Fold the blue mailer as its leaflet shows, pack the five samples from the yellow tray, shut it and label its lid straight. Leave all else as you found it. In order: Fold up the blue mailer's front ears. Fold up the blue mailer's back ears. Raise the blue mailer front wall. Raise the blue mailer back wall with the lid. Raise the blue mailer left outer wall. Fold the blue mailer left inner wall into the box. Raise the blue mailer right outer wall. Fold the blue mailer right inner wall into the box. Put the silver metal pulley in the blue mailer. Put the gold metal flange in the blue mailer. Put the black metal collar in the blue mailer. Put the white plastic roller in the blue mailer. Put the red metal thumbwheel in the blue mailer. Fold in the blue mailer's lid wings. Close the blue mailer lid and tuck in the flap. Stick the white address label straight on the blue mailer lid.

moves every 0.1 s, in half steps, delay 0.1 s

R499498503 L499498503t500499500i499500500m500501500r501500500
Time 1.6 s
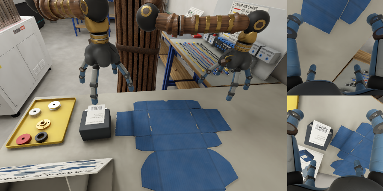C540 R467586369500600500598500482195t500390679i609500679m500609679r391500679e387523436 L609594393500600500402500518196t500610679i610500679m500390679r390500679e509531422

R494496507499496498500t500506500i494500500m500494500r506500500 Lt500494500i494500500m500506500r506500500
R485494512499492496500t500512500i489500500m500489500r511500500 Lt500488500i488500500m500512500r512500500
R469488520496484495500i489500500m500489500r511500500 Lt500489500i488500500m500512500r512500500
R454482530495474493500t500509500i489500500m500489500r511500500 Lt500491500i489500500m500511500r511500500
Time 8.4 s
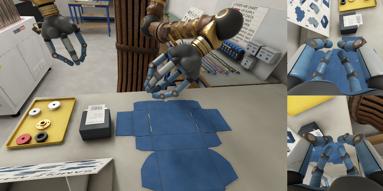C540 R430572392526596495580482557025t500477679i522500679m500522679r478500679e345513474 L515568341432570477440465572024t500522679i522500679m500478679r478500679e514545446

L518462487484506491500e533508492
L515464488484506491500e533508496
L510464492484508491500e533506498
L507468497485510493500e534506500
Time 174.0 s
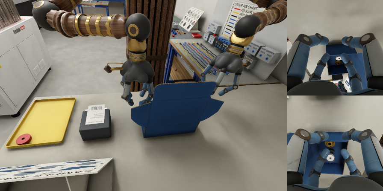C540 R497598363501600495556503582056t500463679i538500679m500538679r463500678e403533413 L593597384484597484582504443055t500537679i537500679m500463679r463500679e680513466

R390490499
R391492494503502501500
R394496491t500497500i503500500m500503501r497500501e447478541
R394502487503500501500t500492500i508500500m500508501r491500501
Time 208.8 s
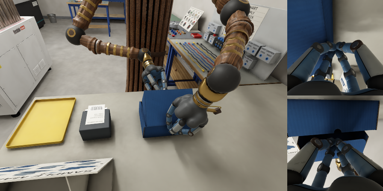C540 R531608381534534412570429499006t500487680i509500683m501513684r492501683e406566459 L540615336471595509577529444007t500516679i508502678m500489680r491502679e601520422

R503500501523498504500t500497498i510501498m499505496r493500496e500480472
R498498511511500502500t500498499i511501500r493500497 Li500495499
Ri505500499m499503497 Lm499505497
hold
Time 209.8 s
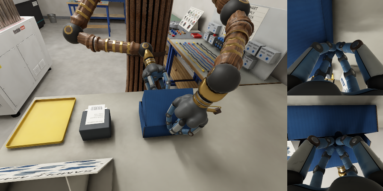C540 R531609379533550420572432487014t500484679i516500679m500517679r486500678e406562454 L540615336471595510577529444008t500515678i509501677m500488680r491502679e601520423

Rm501499500r495500503
Rr495500503 L500500504i500496500
Rr495499503 L497490503498500501500
Rr495499502 L498476505498502501500
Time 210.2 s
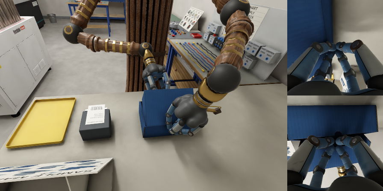C540 R531609379533550420572432487013t500484679i516500679m500516679r484501679e406562454 L539615336471595510577529444008t500515678i509501677m500488680r491502679e601520422

Rr496499502 L500462511i499497499
Rr501500499 L501452525500502500500
Rr503500499 L503450548
Rr504500498 L504450562t500503500i506497501m499500499r500500499e568486517
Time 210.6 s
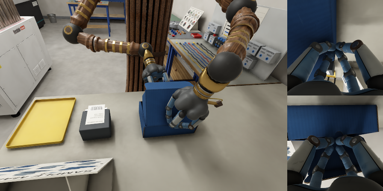C540 R531609379533550420572432487013t500484679i516500679m500516679r481500680e406562454 L539607340471595509576528442008t500515678i510500677m500488680r491502679e607518423

L501450570e565484518
L495456570t500503500e552490519
L492470569t500503500i506498502r501500500e541498519
R500500504 L492488563500500500500t500501500i504499501e532506518
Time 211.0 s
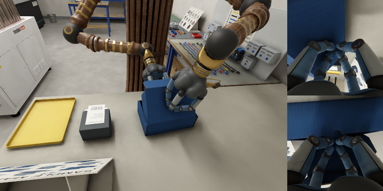C540 R531609379533550420572432487013t500484679i516500679m500516679r484500679e406562454 L538597354471595508576528442012t500518678i514499677m499487679r490502679e623515428

R498498507 L492504552496500500500i503499502e526514518
R497496516m499501500 L494520545494500500500t500497497i497499496m499506494r507499494e524516519
R496494529 L495536538489498500500t500488492i485500489m500518486r519499485
R493486539 L497542531487498499500t500481487i477499482m500527477r529498476
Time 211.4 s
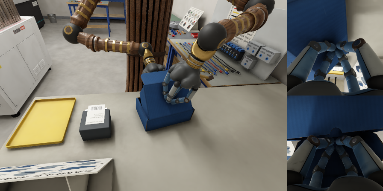C540 R531609382533550420572432487013t500484679i516500679m500516679r484500679e406562454 L537599365472596503577525441010t500518677i510500674m498489677r492503678e632516433

R489478545 L496544529487498499500t500485490i482499487m501523482r524498481
R475464542 L495542526487498499500t500492495i492498494m501513490r515498489
R451448529 L495546526489500498500t500499499i501498501m502504497r507499495
R430440518 L496552523490500497500t500505502i510499506m503495503r498499501
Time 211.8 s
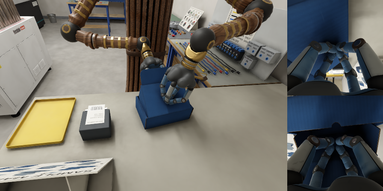C540 R527603391533550420572432487010t500484679i516500679m503513677r484499678e402562457 L536605369473596493578518440005t500516675i505501670m495491673r492504676e636520437

R419436505m495505503e422436508 L496560519493500498500i512499507m505494504e498528511
R432446500m494507504r495504503 L497558514t500500501i508499505m507499502r505498498
R466472494m493508505r493504504 L497548510t500492497i495499497m506513494r518498489
Rm497505502 Lt500484492i477500484m502528482r528499480
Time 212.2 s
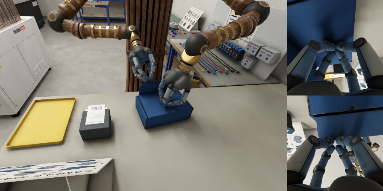C540 R512592393533550420572432487012t500484679i517499679m500516679r485500678e386550460 L536612372474596489578514439009t500515674i512501675m499487676r491503676e637523439

Rm501500499r499500500 Lt500486492i476500483m500528480r528500479
Rm502498499 Lt500487493m500528481r528500480
R500498504500500500500m502498499r501499499 Li478499485r528499480
Lt500487493
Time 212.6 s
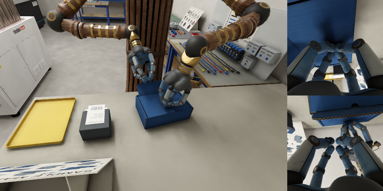C540 R512591393533550420572432487014t500484679i516500679m499517679r483500679e386549460 L536612371474596489578514440003t500512673i509501673m500490675r493502676e637524439

Lm500528481
Li477499484r529499479
Lt500489494i480500486m501526482r526498481
Lt500494497i488500492m501518488r518498488
L498514501t500487493i478500484m501528480r528498479
L499518496t500487492
L501518485m501529479
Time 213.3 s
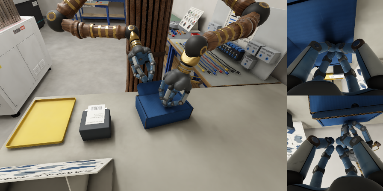C540 R512591393533550420572432487013t500484679i516500679m500517679r484500679e386549460 L536612371474596489578514440003t500512673i509501674m500490676r493501677e637524439

L501518470t500487493i477500484r529499479
L503518456
L505518451
L509520450m500530479
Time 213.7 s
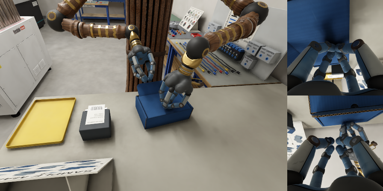C540 R512591393533550420572432487013t500484679i516500679m500517679r484500679e386549460 L536612367474596490578515439002t500511673i509500674m500490676r493501677e634524438

L509520450e473500485
L509520452497498499500e472500483
L508522454t500487492r529499478e471504485
L507520461i477499483
